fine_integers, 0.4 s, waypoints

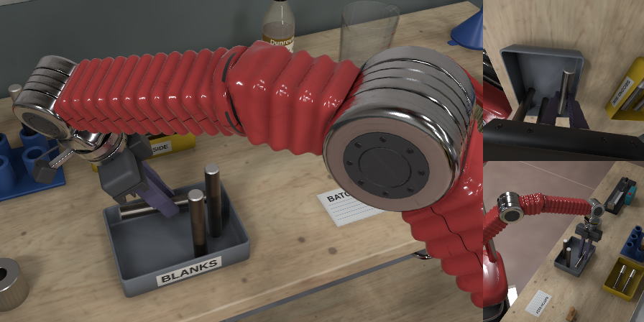R 131 610 53, 33 -26 -91, 73 68 7, 21. Camera -324 279 672, 66 29 -69, 40 -92 0
13082,61038,5265,11043,24791,-1512,2139

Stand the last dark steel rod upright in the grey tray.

12956,61090,6961,11374,25614,-1044,0
